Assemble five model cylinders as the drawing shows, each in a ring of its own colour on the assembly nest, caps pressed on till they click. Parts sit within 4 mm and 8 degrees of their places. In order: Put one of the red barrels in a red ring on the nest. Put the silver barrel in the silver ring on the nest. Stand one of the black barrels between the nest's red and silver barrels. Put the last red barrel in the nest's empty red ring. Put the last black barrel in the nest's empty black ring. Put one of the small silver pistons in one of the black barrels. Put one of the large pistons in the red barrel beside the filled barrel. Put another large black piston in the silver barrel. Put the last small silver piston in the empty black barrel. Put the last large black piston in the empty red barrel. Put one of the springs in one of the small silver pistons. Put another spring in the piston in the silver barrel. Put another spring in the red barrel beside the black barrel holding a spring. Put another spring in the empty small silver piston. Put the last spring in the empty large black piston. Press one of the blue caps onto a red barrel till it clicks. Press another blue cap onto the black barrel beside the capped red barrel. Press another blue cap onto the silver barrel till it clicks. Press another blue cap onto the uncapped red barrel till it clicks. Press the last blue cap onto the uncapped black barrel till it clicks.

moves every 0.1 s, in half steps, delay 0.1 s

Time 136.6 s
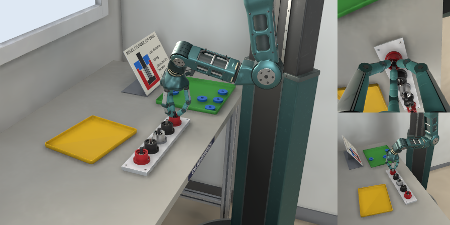C526 R504675600500600500533500406018t500483652i515509652m485508652e573624567

R500494500t500495500i505503500m495503500
R500486500t500489500i509505500m491505500
R503478506t500487500i511506500m489507500
R506470511500504500500
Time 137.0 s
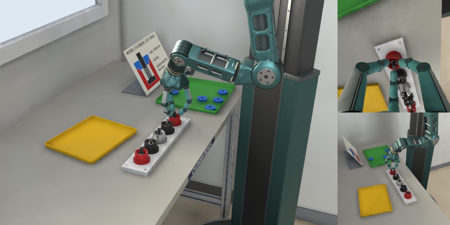C526 R504674600500600500533500406030t500477652i520511652m480511652e573624567

R514464528500508500500i505503500
R523462545501514499500
R534474565501520499500
R541490580500524500500
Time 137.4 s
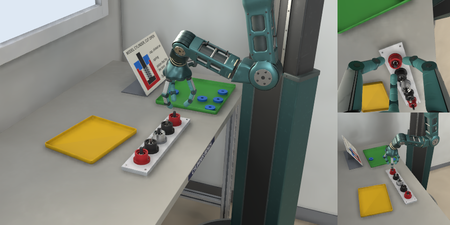C526 R507667606500600500528500404048t500468652i528516652m472516652e571625565

R546504590500526500500
R547512592501528499500
R548518590501528499500
R547522589501526499500
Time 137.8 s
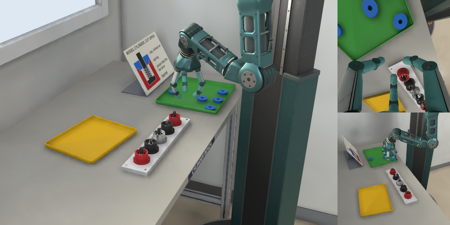C526 R516667623500600499510499400049t500467652i528516652m472516652e564626562

R546526588503526500500
R544528586503526500500
R540528579501524499500
R534530568501520499500
